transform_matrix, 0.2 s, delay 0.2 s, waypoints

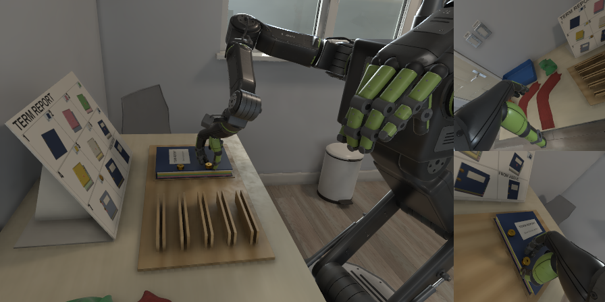R 471 -205 50, 0 0 -100, 34 -94 0, 29, tips 14 25 124, 23 69 125, 6 68 125, -10 40 66, -21 39 60. L 442 299 342, 0 0 -100, -100 0 0, 96, tips 15 12 123, 21 -106 124, 4 -106 125, -13 -107 122, -28 -104 102. Base. Camera 760 540 466, -38 -82 -43, -92 39 6
right matrix: 0.940 0.341 0.004 0.471 0.341 -0.940 0.002 -0.205 0.004 0.000 -1.000 0.050; gripper: 0.029; thumb: 0.014 0.025 0.124; index: 0.023 0.069 0.125; middle: 0.006 0.068 0.125; ring: -0.010 0.040 0.066; little: -0.021 0.039 0.060
left matrix: 0.000 -1.000 -0.002 0.442 -1.000 0.000 -0.002 0.299 0.002 0.002 -1.000 0.342; gripper: 0.096; thumb: 0.015 0.012 0.123; index: 0.021 -0.106 0.124; middle: 0.004 -0.106 0.125; ring: -0.013 -0.107 0.122; little: -0.028 -0.104 0.102
base: 0.000 0.000 0.000

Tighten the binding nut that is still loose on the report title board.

right matrix: 0.657 0.754 0.006 0.471 0.754 -0.657 0.002 -0.205 0.006 0.003 -1.000 0.050; thumb: 0.015 0.024 0.124; index: 0.024 0.069 0.125; ring: -0.010 0.041 0.065; little: -0.022 0.039 0.059
left matrix: 0.000 -1.000 -0.001 0.442 -1.000 0.000 -0.001 0.298 0.001 0.001 -1.000 0.342
